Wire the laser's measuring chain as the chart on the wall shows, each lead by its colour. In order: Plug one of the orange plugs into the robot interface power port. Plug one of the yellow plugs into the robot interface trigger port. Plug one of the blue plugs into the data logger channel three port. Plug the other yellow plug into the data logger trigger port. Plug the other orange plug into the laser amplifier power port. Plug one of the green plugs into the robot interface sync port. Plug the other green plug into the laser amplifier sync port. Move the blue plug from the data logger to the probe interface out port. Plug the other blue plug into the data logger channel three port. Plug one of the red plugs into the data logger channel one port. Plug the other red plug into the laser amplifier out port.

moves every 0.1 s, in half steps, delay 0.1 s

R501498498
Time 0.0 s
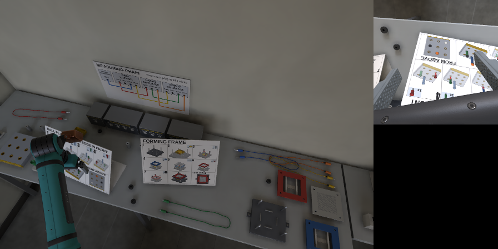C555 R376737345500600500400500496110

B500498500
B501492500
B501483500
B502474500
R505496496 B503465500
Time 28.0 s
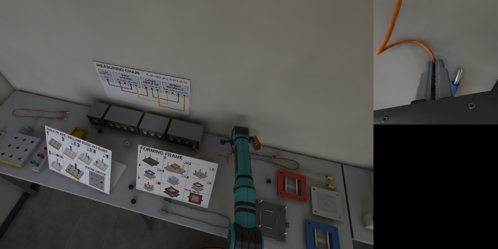C555 R574815410500600500481500598002

R458510500500506500500
R480504498
R494500498
hold
hold
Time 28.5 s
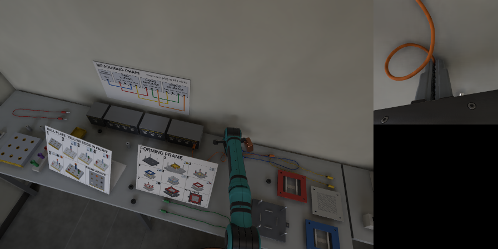C555 R566817410500600500485500599002

hold
R500496497500500500513
hold
hold
R500498500
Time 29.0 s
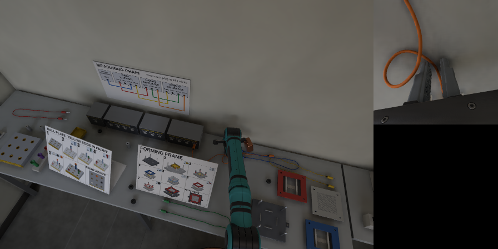C555 R565817410500600500485500599015

R500482500
R500452500
R510414493500502500500
R529382487500504500500
R558372478500508500503
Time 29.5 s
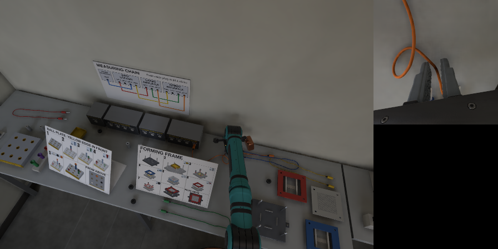C555 R566811410500600500485500599015

R588378467500512500500
R615402457500514500500
R634428451500516500500
R646454447500516500500
R652472447498516499500
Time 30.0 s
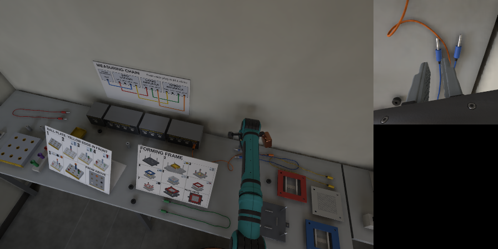C555 R585788403500600501494499600018

R656482444498516499503
R657490443498516499500
R657494443500516500500
R657498443500516497500
R657500443500516497500
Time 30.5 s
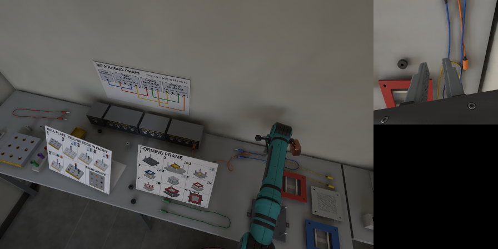C555 R619784392499600500506500600021

R656500444500514497500
R657500443498514499504
R657498443498514499500
R657500443498516499500
R656502444500516497500
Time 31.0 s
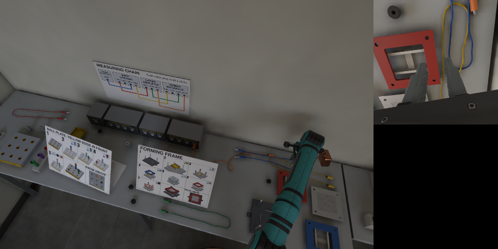C555 R653783381499600500517500599025

R656504444500516497500
R657506443500516497500
R657510443500516500503
R654516443500514500500
R646532447500514500500
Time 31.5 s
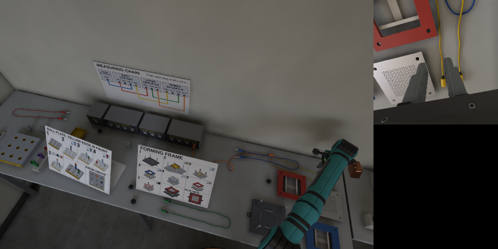C555 R687784369500600500529500596029

R633554453500514497500
R601568462500512497500
R562570476
R527552487
R508528496
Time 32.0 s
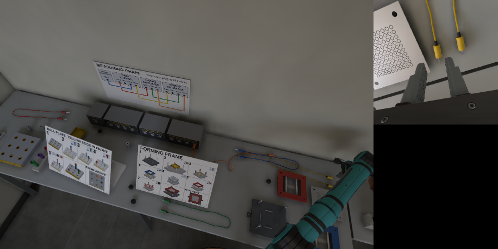C555 R713795360499600500537500593028

hold
hold
R498498499
hold
R498514499500502500500
R501540498500504500500
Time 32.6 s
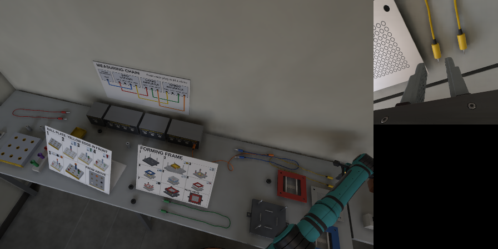C555 R714799360500600500537500593028

R504566498500506500500
R504578498500506500500
R501572498
R500560497
R500542497
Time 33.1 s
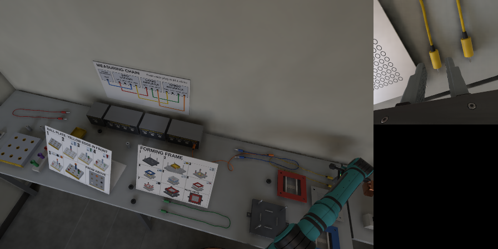C555 R715812360500600500541500591028

hold
R498506499
hold
R497498498500500500471
hold
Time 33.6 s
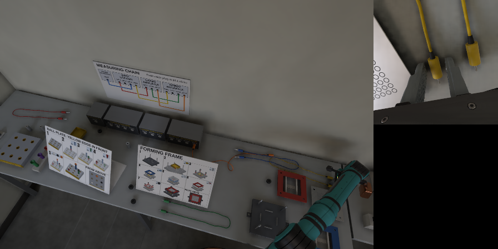C555 R715818360500600500541500591028

hold
R498496499
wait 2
R498466499
R496432499
R480390503501494498500
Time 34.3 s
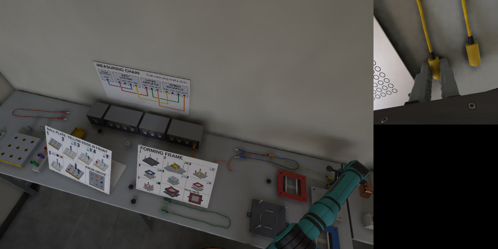C555 R715817360500600500541500591013

R461366509500486500500
R439354520500476500500
R422356526500470500500
R413360529500464500500
R409364531500464500500
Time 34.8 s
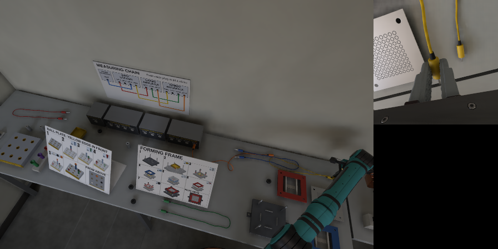C555 R706791363501600500530500596013

R410366529502464501500
R416378528503466500500
R432400523504472498500
R450426515504480498500
R473458507
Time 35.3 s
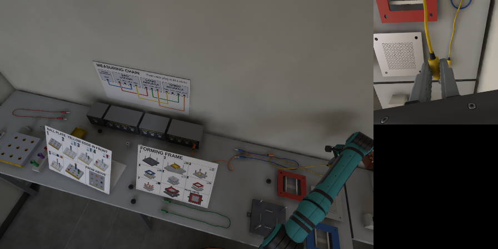C555 R688764369502600501504499600013

R486480502500496500500
hold
hold
hold
B500501500
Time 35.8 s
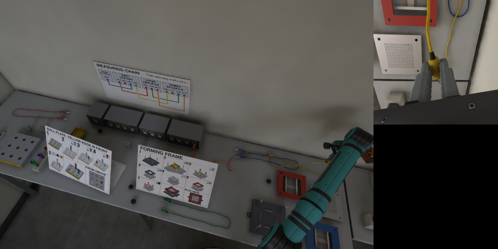C555 R684759371502600502499498600013

B502506500
B505517500
B509530500
B512542500
B515551500
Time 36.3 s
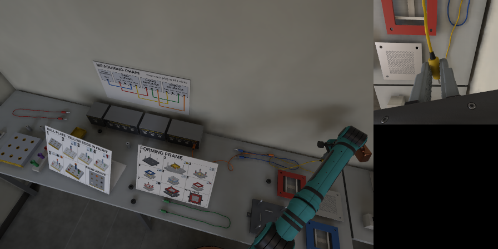C555 R675759373502600502499498600013

B517557499
B518560499
B518562500
B518560500
B517556500
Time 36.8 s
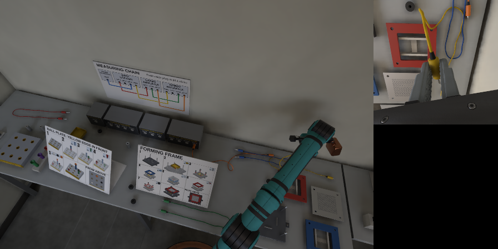C555 R644759381502600501499499600013

B514548500
B511539500
B508528500
B505515500
hold
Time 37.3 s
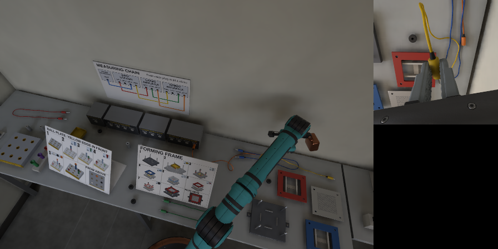C555 R623759386502600501500499600013

hold
hold
hold
R497496498
hold
